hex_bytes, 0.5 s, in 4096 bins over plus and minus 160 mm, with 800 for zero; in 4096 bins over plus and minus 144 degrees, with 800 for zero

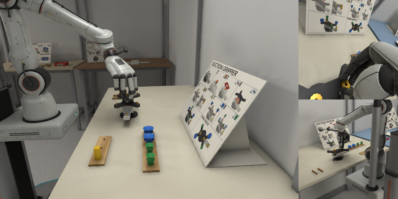R -111 297 937, 0 100 0, 65 1 -76, 13, tips 22 50 176, 34 84 178, 9 84 177, -14 57 91, -30 56 82. Base. Camera 1253, -1 31 95, 100 2 0

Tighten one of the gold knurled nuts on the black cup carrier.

8008068017FF801932FFF80E8D27BC7F579D7DA8017A27D380180879E8088147A9800800800
